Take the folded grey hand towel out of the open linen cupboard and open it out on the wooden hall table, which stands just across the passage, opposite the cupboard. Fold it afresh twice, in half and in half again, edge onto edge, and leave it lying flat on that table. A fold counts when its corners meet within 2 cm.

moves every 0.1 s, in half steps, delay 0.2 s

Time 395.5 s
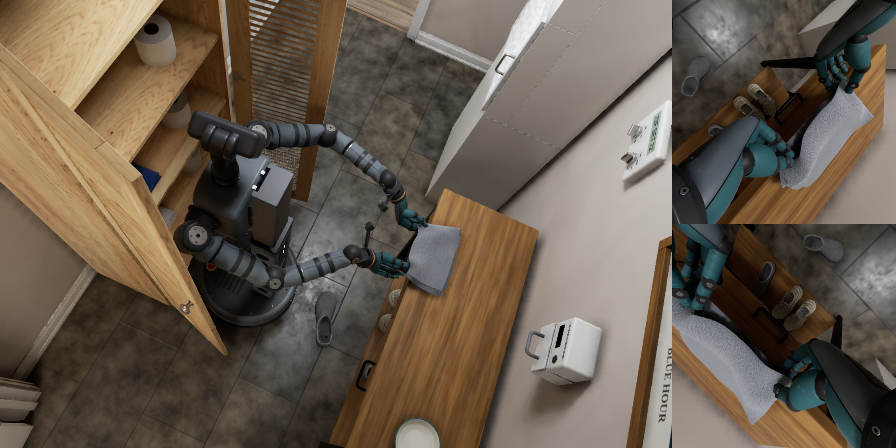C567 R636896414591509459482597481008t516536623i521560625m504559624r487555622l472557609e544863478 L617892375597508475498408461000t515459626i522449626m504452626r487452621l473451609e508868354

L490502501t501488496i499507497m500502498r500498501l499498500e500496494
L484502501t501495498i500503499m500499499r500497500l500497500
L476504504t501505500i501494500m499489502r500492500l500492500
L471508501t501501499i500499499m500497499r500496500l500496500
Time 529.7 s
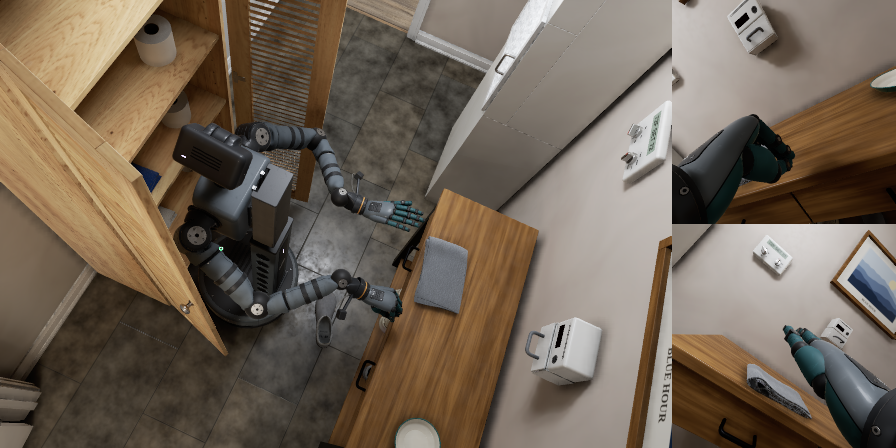C567 R610876408572564475561423479030t556604574i527643596m504653602r483644598l460623585e536876482 L597889329533587465411542518000t513460624i522451625m505450625r487449622l473447609e498866332

L427564500472524547500
L430546499472522543500
L439530499475520535500
L453518499481516525500
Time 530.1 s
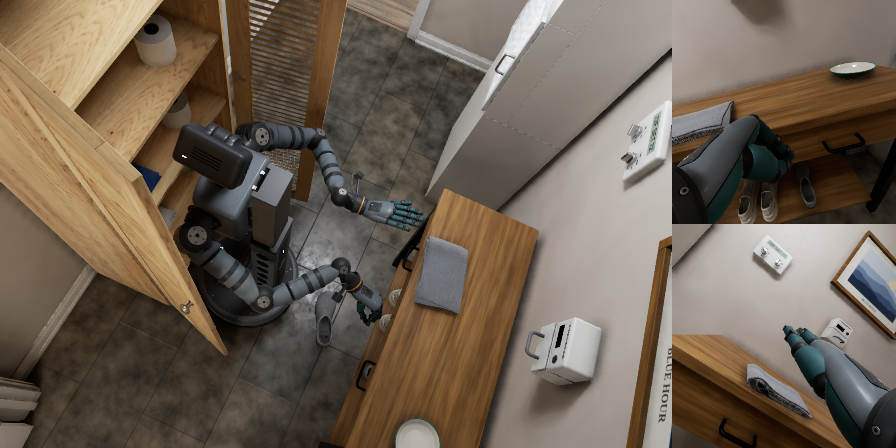C567 R610876408572564475561423479030t556604574i527643596m504653602r483644598l460623585e536876482 L582901328500584445406518528000t513460624i522451625m505450625r487449622l473447609e500868337

L469508500489510514500e507496510
L484502499495504507500e506494504
hold
hold
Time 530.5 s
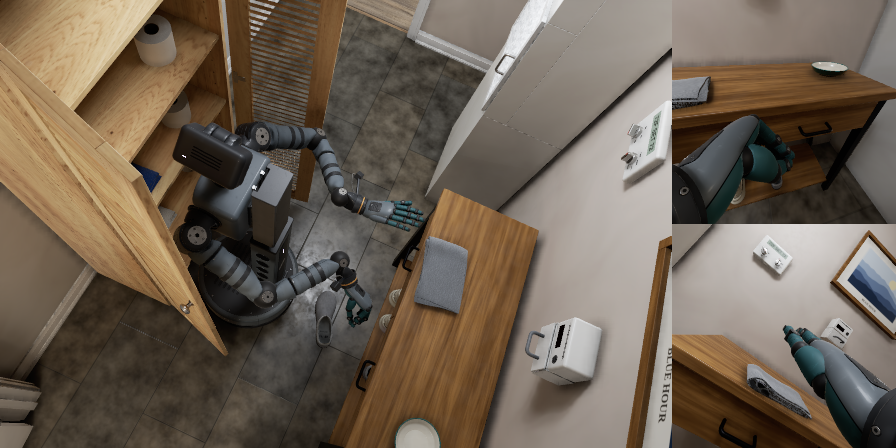C567 R610876408572564475561423479030t556604574i527643596m504653602r483644598l460623585e536876482 L574903328484577438406508534000t513460624i522451625m505450625r487449622l473447609e502868339

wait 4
L497500499
hold
Li500498500
hold
hold
hold
L496506500i501498500
L490520503504502503500
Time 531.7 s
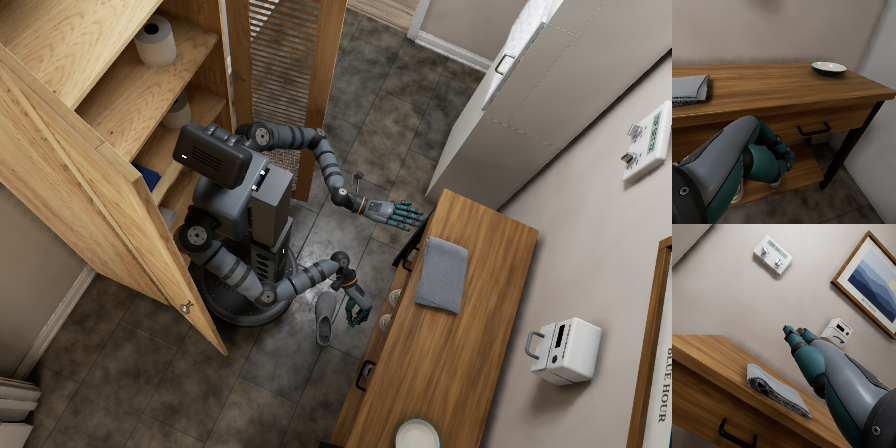C567 R610876408572564475561423479030t556604574i527643596m504653602r483644598l460623585e536876482 L574903328484577438406508534000t513460624i522451625m505450625r487449622l473447609e502868339

L482536504506504508500e502500504
L473552509509504513500e501498502
L463566511512506516500e499502503
L450580511514510520500e497506504
